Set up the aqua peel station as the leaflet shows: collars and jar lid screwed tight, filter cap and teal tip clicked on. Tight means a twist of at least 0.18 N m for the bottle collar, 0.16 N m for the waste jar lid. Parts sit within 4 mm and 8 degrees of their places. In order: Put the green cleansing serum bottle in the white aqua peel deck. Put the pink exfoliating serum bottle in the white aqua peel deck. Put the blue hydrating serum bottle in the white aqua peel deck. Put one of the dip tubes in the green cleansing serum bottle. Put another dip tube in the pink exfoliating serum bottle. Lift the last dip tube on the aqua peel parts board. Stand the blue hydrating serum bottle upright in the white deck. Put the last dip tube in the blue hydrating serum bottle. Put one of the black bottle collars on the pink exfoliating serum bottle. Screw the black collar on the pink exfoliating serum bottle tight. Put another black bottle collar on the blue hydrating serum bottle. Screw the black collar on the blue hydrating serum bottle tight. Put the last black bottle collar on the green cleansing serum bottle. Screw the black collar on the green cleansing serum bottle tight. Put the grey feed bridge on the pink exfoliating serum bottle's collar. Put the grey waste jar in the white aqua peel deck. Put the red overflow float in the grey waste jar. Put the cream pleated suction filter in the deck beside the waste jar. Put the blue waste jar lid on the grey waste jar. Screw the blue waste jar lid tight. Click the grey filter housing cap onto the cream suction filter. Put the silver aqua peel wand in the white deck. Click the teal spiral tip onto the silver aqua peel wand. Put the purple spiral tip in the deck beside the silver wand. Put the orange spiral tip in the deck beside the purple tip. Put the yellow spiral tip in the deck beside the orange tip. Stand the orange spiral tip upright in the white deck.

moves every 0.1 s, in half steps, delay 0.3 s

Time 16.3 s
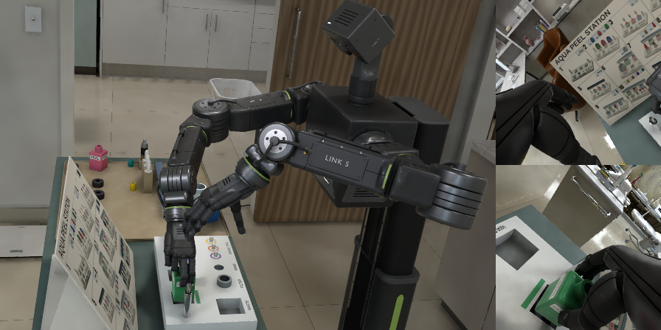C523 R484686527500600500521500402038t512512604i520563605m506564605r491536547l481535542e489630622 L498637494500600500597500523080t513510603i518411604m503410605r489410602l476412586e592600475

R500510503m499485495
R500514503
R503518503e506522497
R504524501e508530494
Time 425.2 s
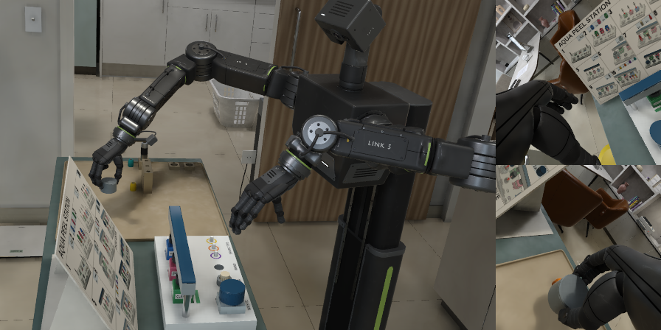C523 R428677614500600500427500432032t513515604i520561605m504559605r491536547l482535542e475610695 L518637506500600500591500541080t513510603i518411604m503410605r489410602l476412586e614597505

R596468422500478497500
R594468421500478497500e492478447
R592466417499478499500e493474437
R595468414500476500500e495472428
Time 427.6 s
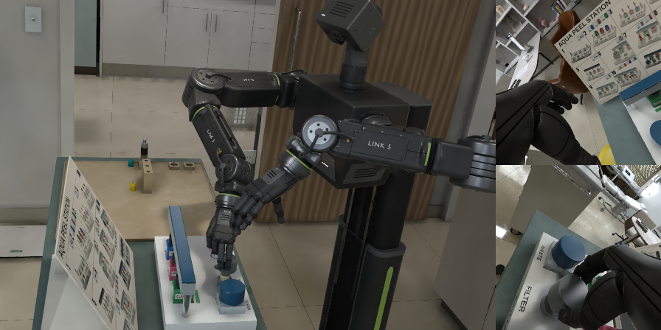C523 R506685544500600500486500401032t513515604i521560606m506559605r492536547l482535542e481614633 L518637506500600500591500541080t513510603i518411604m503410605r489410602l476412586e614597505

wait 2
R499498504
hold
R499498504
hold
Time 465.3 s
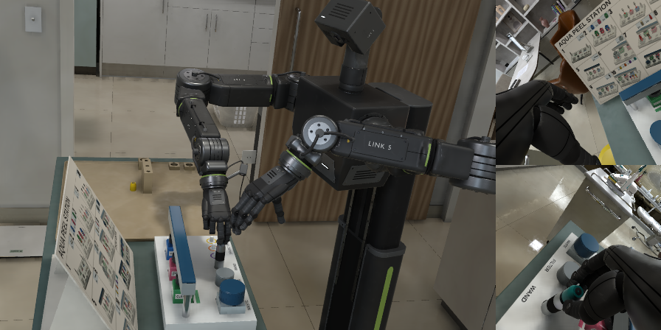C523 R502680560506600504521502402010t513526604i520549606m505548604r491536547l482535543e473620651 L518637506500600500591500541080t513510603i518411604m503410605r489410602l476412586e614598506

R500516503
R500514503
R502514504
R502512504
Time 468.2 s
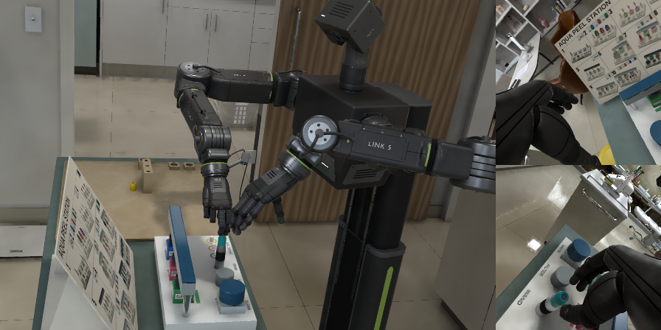C523 R501669562505600503517502401036t513514605i519563606m506562606r491535550l481534545e473613656 L518637505500600500591500541080t513510603i518411604m503410605r489410602l476412586e614597505

R393506581500540503500r500500502
R390516581500542503500m499501500l501500501
R392524583501542501500e505512580
R395526583501542501500e508512572
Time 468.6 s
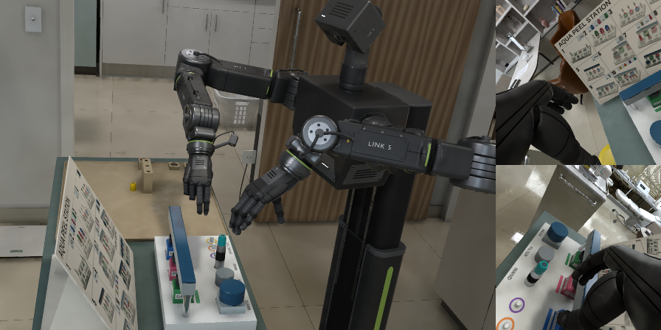C523 R485665575505600501495502400043t513511604i520567606m506566605r492534554l482534548e471610673 L518637506500600500591500541080t513510603i518411604m503410605r489410602l476412586e614598505

R395526585500542503500l500499501e512508570
R395526588500542503500
R396528587500542503500
R399528584500542503500
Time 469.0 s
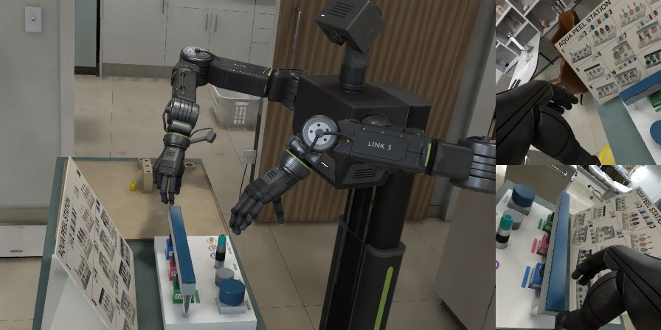C523 R466669589505600500470502405043t513511604i520567606m505567605r492534555l482534549e473612687 L518637506500600500591500541080t513510603i518411604m503410605r489410602l476412586e614597505

R399530581503542503500
R398532583503542503500e510512531
R398534583503542503500e508510524
R401536585500542503500
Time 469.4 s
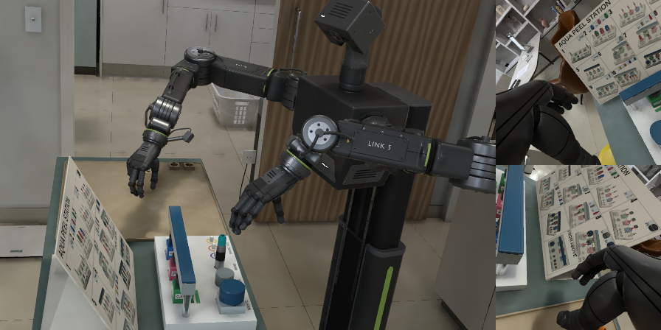C523 R447674603504600499447501415043t513511604i520567606m505567605r492534555l482533550e475615697 L518637506500600500591500541080t513510603i518411604m503410605r489410602l476412586e614598505

R400534582500542503500
R399532584502542504500
R398532585502544504500
R396532587503544503500e495516487
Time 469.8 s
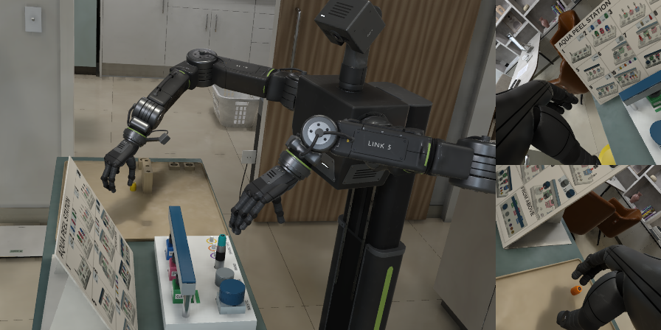C523 R429680618503600499427501432043t513511604i520567606m505567605r492534555l482533550e477618701 L518637506500600500591500541080t513510603i518411604m503410605r489410602l476412586e614598505

R398530588503542503500e494516483
R401528585502542504500e490518475
R410532575502538504500e489524468
R423532560503534503500e487524458
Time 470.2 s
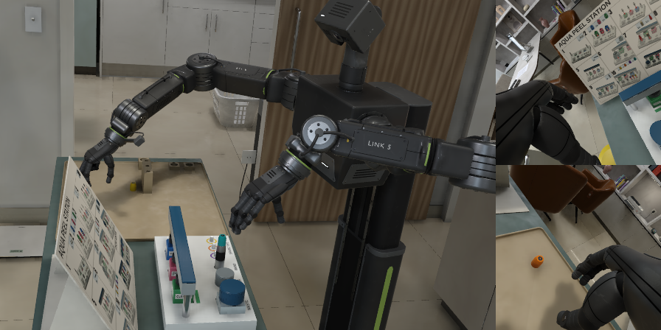C523 R411686633502600499412501453043t513511605i520567606m505567605r492534555l482533550e476621700 L518637506500600500591500541080t513510603i518411604m503410605r489410602l476412586e614597505

R449534538501524501500e490522461
R473532521500514503500
R490522508
R499512501
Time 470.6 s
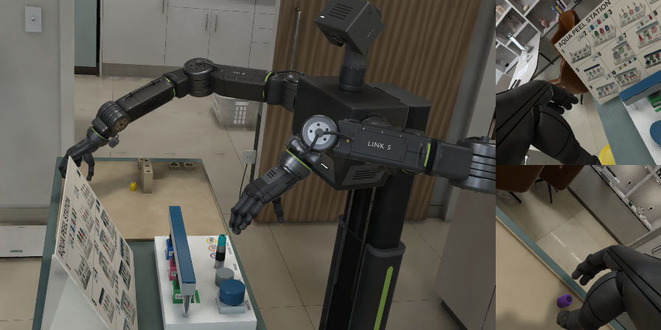C523 R395692646501600500404501474043t513511605i520567606m505567605r492534555l482533550e475625695 L518637506500600500591500541080t513510603i518411604m503410605r489410602l476412586e614598505

hold
hold
hold
hold
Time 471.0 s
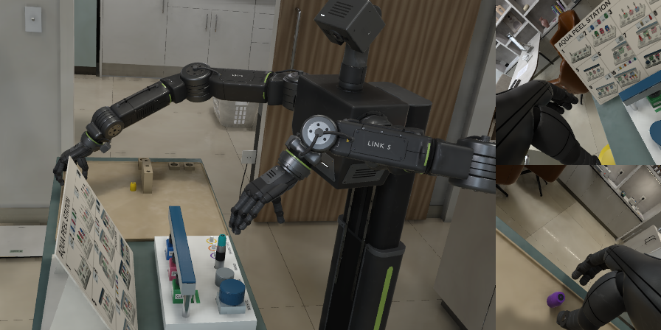C523 R393696647500600500403500478043t513511605i520567606m505567605r492534555l482533550e474626693 L518637506500600500591500541080t513510603i518411604m503410605r489410602l476412586e614598505

hold
R503498500
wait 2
R504510498
R504522496
R503534497
R503540497
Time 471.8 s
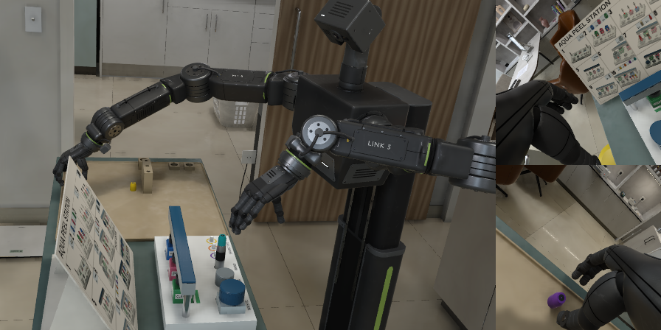C523 R393696647500600500403500478043t513511605i520567606m505567605r492534555l482533550e474627693 L518637506500600500591500541080t513510603i518411604m503410605r489410602l476412586e614597505

R501538499
R501532501
R501518501
hold
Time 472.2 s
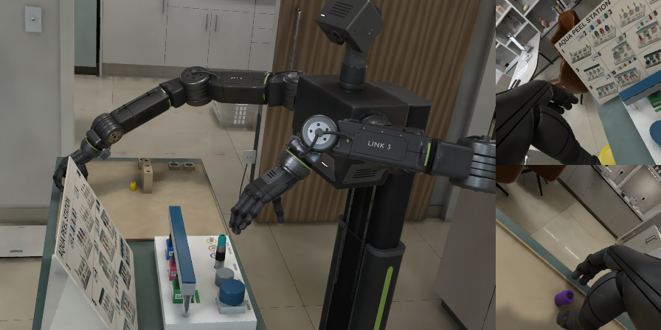C523 R393702646500600500403500477043t513511605i520567606m505567605r492534555l482533550e474630690 L518637506500600500591500541080t513510603i518411604m503410605r489410602l476412586e614597505

Ri500501500
Rt500503500i500497500m500498500
Rt500509500i500491500m500492500
Rt500512500i500488500m500488500
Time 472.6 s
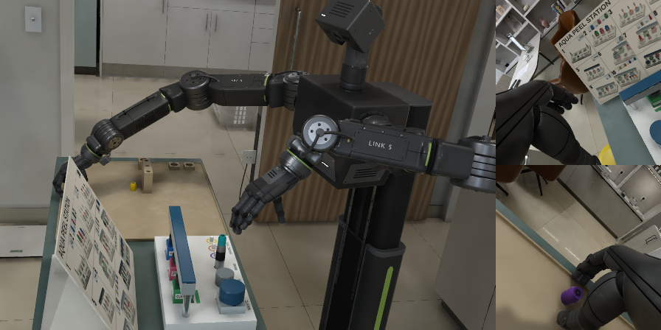C523 R393704646499600499403499478043t513511605i520567606m505567605r492534555l482533550e474632690 L518637506500600500591500541080t513510603i518411604m503410605r489410602l476412586e614597505

Rt500511500i500487500m500488500
R506508503503500497500t500511500i500486499m500489500
Rt500502499i500498499m500499499
Rt500507498i500497499m500497499r500500499l500500499
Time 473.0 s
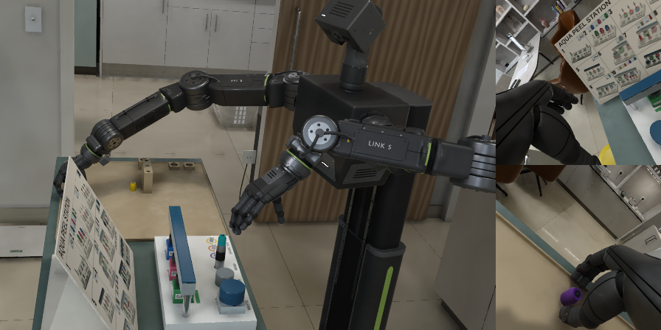C523 R393704646499600499403499478026t513521605i520562606m505558605r492534555l482533550e474632689 L518637506500600500591500541080t513510603i518411604m503410605r489410602l476412586e614597505

Rt500509497i499496499m500496498r500500497l501500498
R503496500
R503486500t501505499m500497499l501501498
R503476500t501504499i500497499m500498499r500500498l501500498
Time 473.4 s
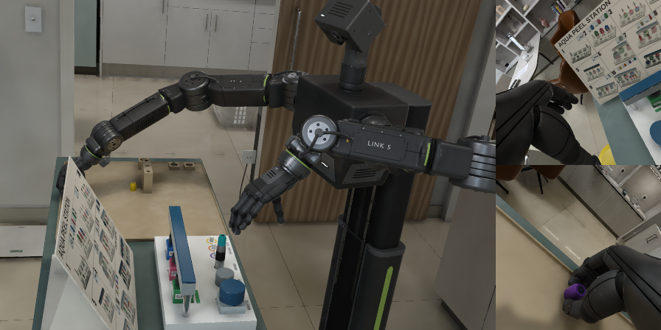C523 R393705646500600500403500478013t513527604i520553605m505553605r492534555l482533549e474632689 L518637506500600500591500541080t513510603i518411604m503410605r489410602l476412586e614598505

R501468501r500500498l500500498
R503466500r500500498l500500498
R503476500m500499500r500501498
R503486500
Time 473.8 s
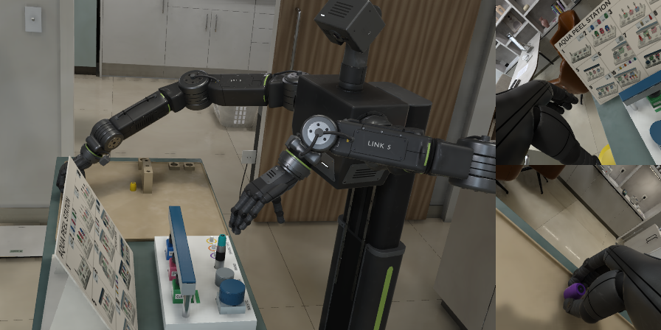C523 R393703646500600500403500478013t513527604i520553605m505552604r492534552l483533547e474630690 L518637506500600500591500541080t513510603i518411604m503410605r489410602l476412586e614598505

hold
hold
hold
R520494499
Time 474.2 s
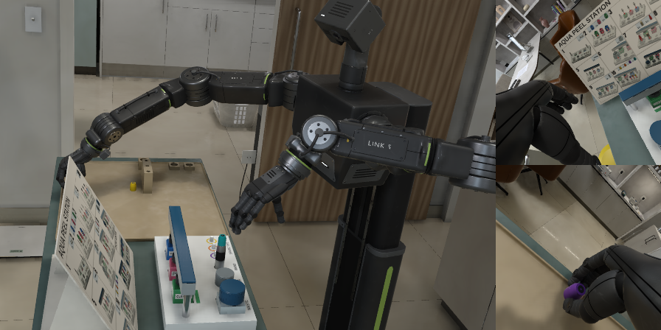C523 R393699646500600500403500478013t513527604i520553605m505552605r492535550l482533545e474629691 L518637506500600500591500541080t513510603i518411604m503410605r489410602l476412586e614597505

R541490497500498500500
R575486490500496500500e514474550
R601482481500492500500t500506499m500497499l500501500e521470563
R619476473499492499500i499496499r500501499l500501499e523472561
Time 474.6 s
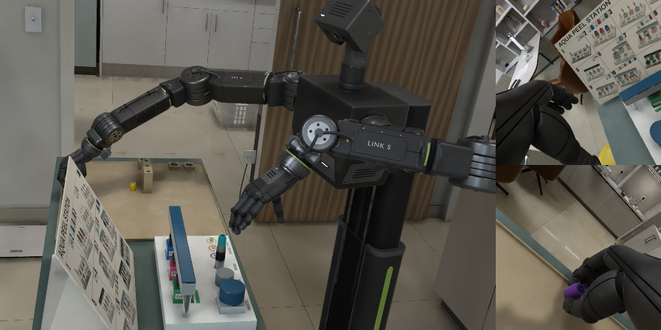C523 R396699646500600501403500477013t513527604i520553605m505552605r492535549l482533545e475628694 L518637506500600500591500541080t513510603i518411604m503410605r489410602l476412586e614598505

R626472466499490499500t500507498m500496499
R626468460499490499500r500501498l500501499
R621470456500490497500t501508498i499495499l500501499
R618470451500490497500
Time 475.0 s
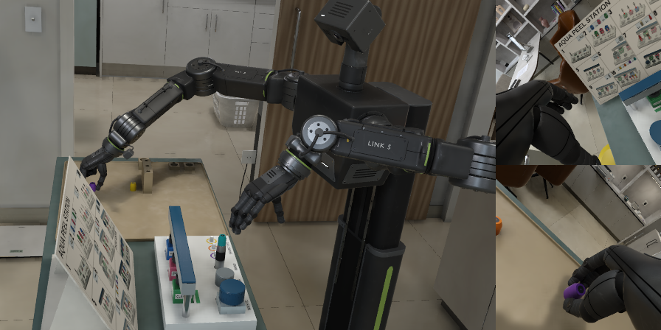C523 R414695641499600500404500473012t513527604i520553605m505551605r492536549l482534544e479623705 L518637506500600500591500541080t513510603i518411604m503410605r489410602l476412586e614597505

R615470445500490497500
R612470440500490497500e492488488
R612470434500490497500
R612470434500490500500
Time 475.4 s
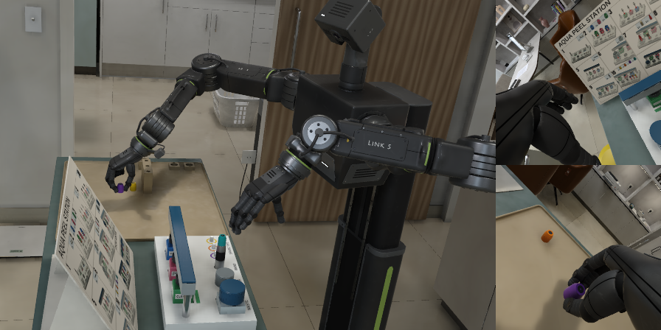C523 R435690633500600500405500468012t513527604i520552605m505551605r492536547l482535543e481622709 L518637506500600500591500541080t513510603i518411604m503410605r489410602l476412586e614597505

R613470435500490500500
R610470433499492499500e473488440
R607470427500490497500e469466418 Le497496500
R605474420500490497500e468444395
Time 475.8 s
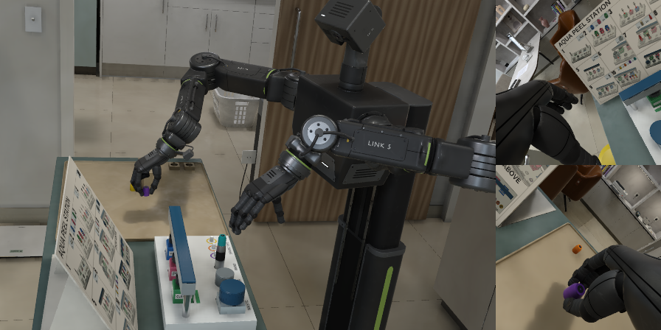C523 R454685621499600500407499462012t513527604i520552605m505551605r492536547l482535543e478621704 L518637506500600500591500541080t513510603i518411604m503410605r489410602l476412586e614597505

R604478413501490499500e473430370
R601482410501492499500e485420353
R598482408500490500500e501414344
R595486405500490500500e521414338
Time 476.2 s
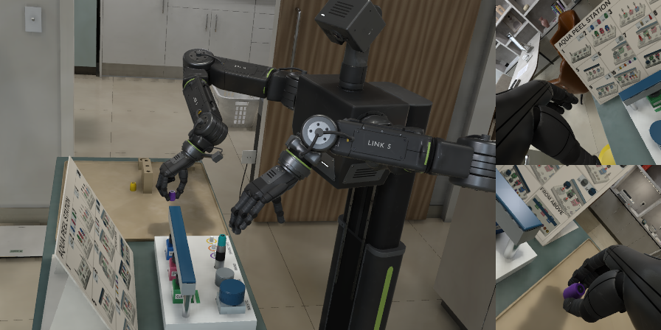C523 R472680607500600500410500457012t513527604i520552605m505551605r492536547l482535543e473613687 L518637506500600500591500541080t513510603i518411604m503410605r489410602l476412586e614597505

R592492402500490500500e538424337
R585508401500492500500e541462348
R573522402500492500500e538502369
R556544415499492499500e529536394
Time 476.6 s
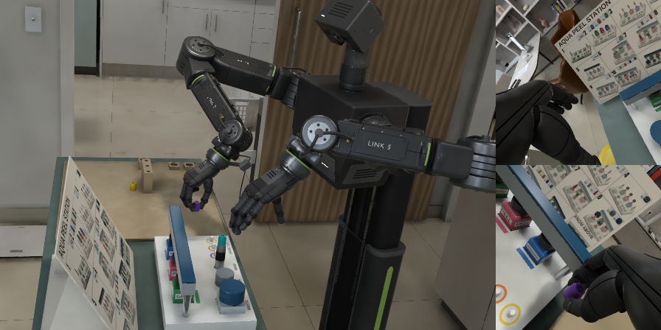C523 R489678590500600500412500452012t513527604i520552605m505551605r492536547l482535543e475598659 L518637506500600500591500541080t513510603i518411604m503410605r489410602l476412586e614597505

R537560436499492499500e520550421
R518560462
R509550484
R503530497
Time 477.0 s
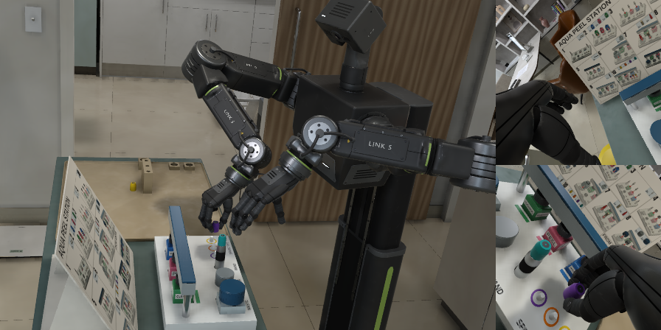C523 R499684574500600501414500448012t513527604i520553605m505551605r492536547l482535543e481601638 L518637505500600500591500541080t513510603i518411604m503410605r489410602l476412586e614597505

R501514501t500506499i500496499
Rt500505499m500498499
Rr500500501
Ri499497499l500499501
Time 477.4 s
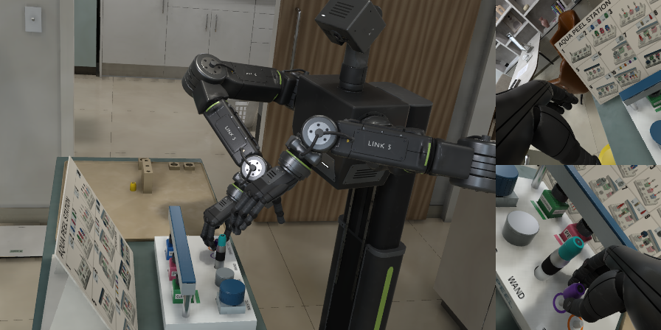C523 R500691572500600501415500447012t513527604i520552605m505551605r492536547l482535543e481606635 L518637506500600500591500541080t513510603i518411604m503410605r489410602l476412586e614597505

hold
hold
R500500506
hold
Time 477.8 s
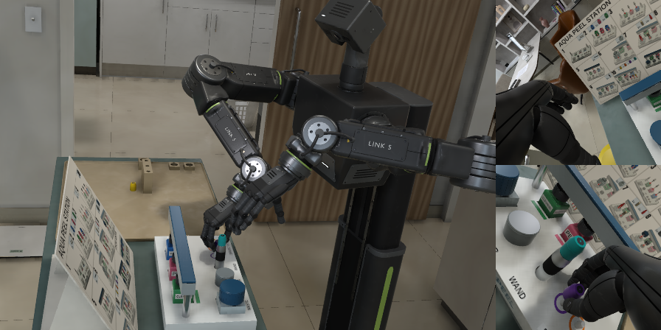C523 R500691572500600500415500447012t513527605i520552605m505551605r492536548l482534544e481606635 L518637506500600500591500541080t513510603i518411604m503410605r489410602l476412586e614597505

hold
hold
R499502504497500497500
R499504507497500494500
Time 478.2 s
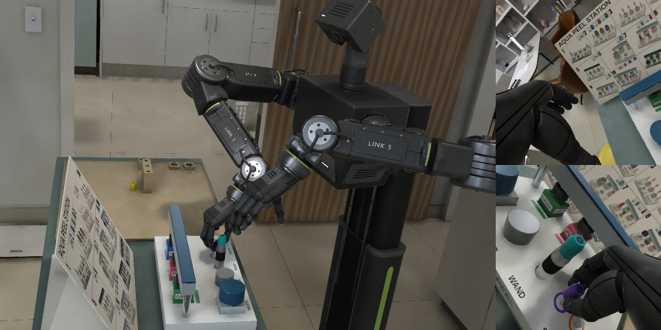C523 R500691572500600500415500447012t513527605i520553605m505551605r492536548l482534544e481606635 L518637506500600500591500541080t513510603i518411604m503410605r489410602l476412586e614597505

R498508509495500493500
R499508507494500492500
R500504506
hold
hold
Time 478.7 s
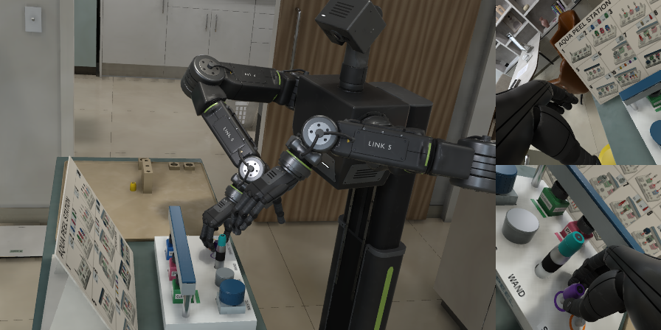C523 R500693573503600498415502447012t513527605i520553605m505551605r492536548l482534544e480608637 L518637506500600500591500541080t513510603i518411604m503410605r489410602l476412586e614597505

hold
R502500504
R502500507501500501500
R502502507
R502506504
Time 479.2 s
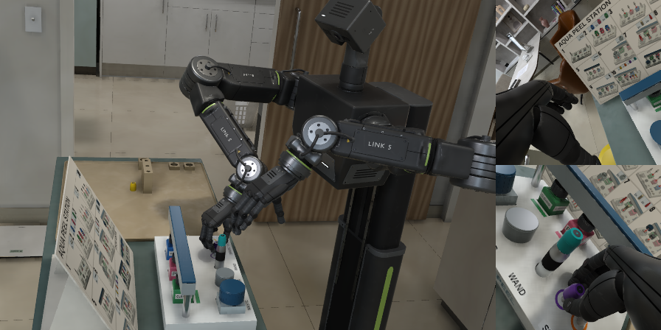C523 R500693573505600497415503447012t513527605i520553605m505551605r492536548l482534544e479608638 L518637505500600500591500541080t513510603i518411604m503410605r489410602l476412586e614597505

R502510504
R500512503
R502512504
R503510503
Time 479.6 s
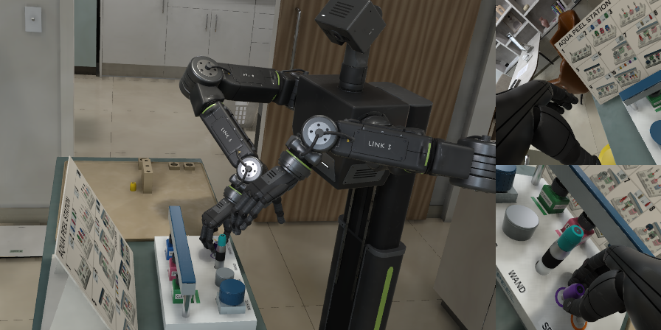C523 R500694573505600498415503447012t513527605i520553605m505551605r492536548l482534544e479609638 L518637506500600500591500541080t513510603i518411604m503410605r489410602l476412586e614597505

R503510503
R503508503
hold
hold
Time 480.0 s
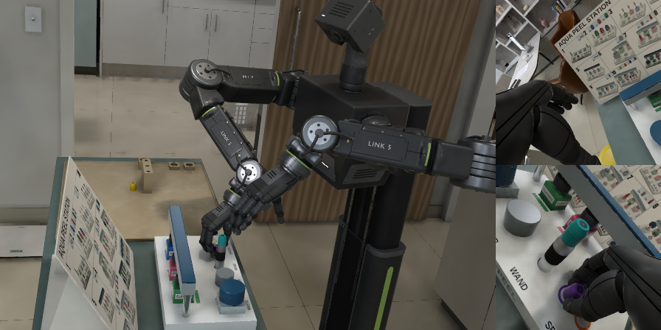C523 R500696573505600498415503447012t513527605i520553605m505551605r492536548l482534544e479611637 L518637506500600500591500541080t513510603i518411604m503410605r489410602l476412586e614597505

Rt500506498i500496499
Rt501507498i500495499m500497499
Rt501508498l501501499
Rt500506498i499496499r500500499l500501499
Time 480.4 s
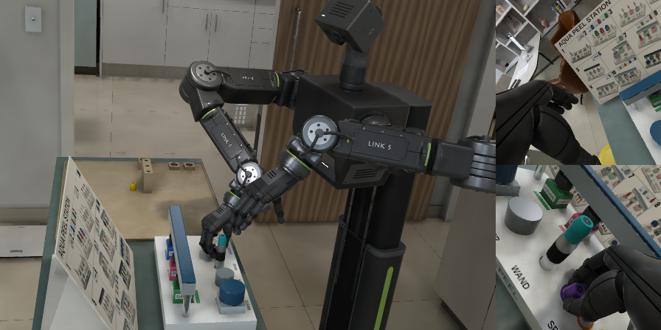C523 R500697573504600498415503447012t513527605i520553605m505551605r492536548l482534544e479611637 L518637506500600500591500541080t513510603i518411604m503410605r489410602l476412586e614597505

Rt500502500i500499500m500499500r500500499l499500500
Rt500499500i500501500m500501500r500500501l500499501
Rt500499500i500502500r500500501
R502496504t500498500i500502500m500502500
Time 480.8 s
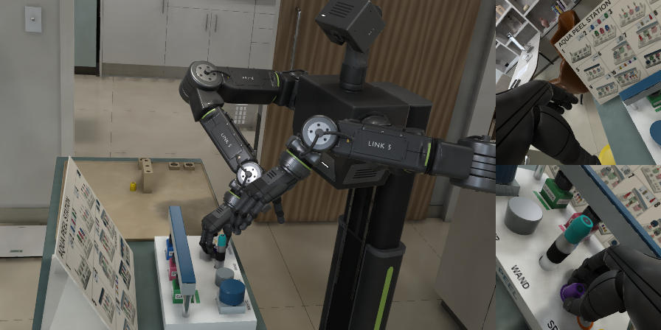C523 R500697573504600498415503447012t513527604i520553606m505551605r492536548l482535543e479611637 L518637506500600500591500541080t513510603i518411604m503410605r489410602l476412586e614597505

R502482504t500497500i500503500m500503500e501482501
R502464504t500498500e500468508
R499448507t500493500i500506500m500507500r500500501l500500501e499458516
R496444516t500488500i500511500m500512500r500499504l500500502e498458523
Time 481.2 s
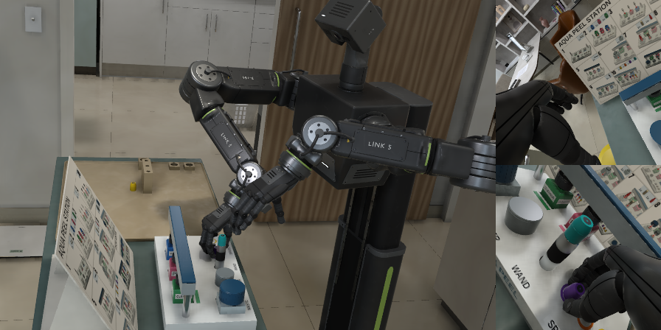C523 R500696574505600498415503447016t512525605i520555606m505553605r492536549l482534544e479610638 L518637506500600500591500541080t513510603i518411604m503410605r489410602l476412586e614597505

R486452539500504500500t500489500m500511500r500499503l500500503e490460540
R475464566501506501500r499500503
R456478593501510501500r500500502
R443488607501510501500r500500502l500500501e476478603
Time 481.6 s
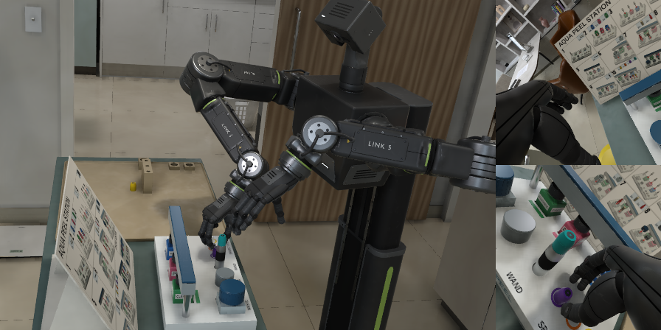C523 R500688575505600497415502448035t512516605i520564606m505563605r492535551l482534546e479603642 L518637505500600500591500541080t513510603i518411604m503410605r489410602l476412586e614597505

R429492611501510501500l500500501e480482617
R420496606501510501500r500499502l501499502e487484621
R412500596501512501500l501499502e493496621
R408506586501512501500e496522623
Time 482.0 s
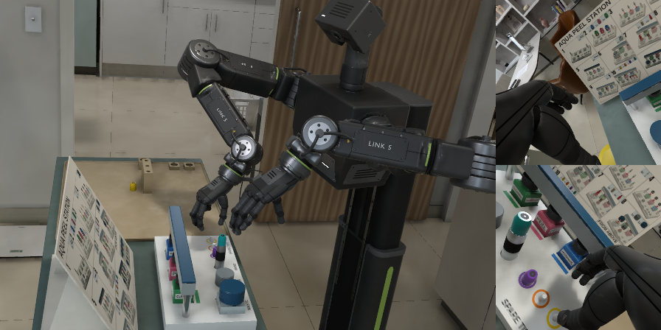C523 R492684590504600497412502452043t512512605i520567606m505567605r492535554l481534548e475599659 L518637506500600500591500541080t513510603i518411604m503410605r489410602l476412586e614597505

R399508575501512501500e499550626
R390512567503512503500e502564616
R381512556503512503500e507562593
R376514547503512503500e509548565
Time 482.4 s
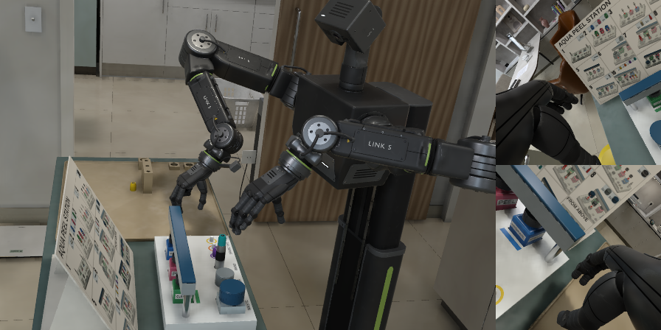C523 R476685606503600498409502458043t512512605i520567606m505567605r492534556l482533550e474602681 L518637506500600500591500541080t513510603i518411604m503410605r489410602l476412586e614598505

R375514533501512501500e504532531
R375514521500512503500e499518501
R377512507500512503500
R377510496500510503500
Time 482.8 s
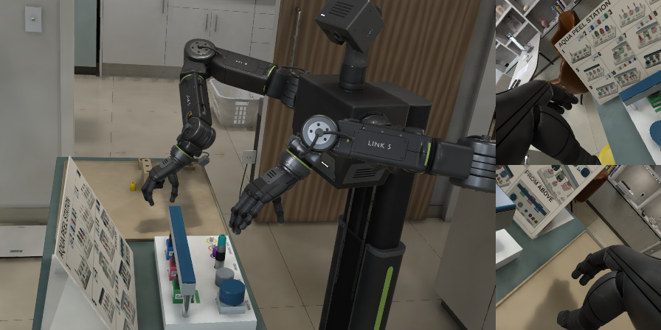C523 R455687616503600499407502465043t512512605i520567606m505567605r492534556l482533550e475611694 L518637506500600500591500541080t513510603i518411604m503410605r489410602l476412586e614598505

R375510483502510504500
R376514473502512504500e482522422
R388518465499510504500e483524412
R408520465499510504500
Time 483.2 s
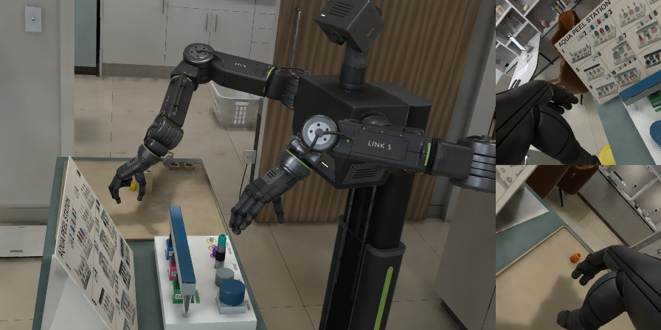C523 R433689617503600500404502471043t512512605i520567606m505567605r492534556l482533550e473613689 L518637506500600500591500541080t513510603i518411604m503410605r489410602l476412586e614597505

R439524472
R469524483
R488518492
hold
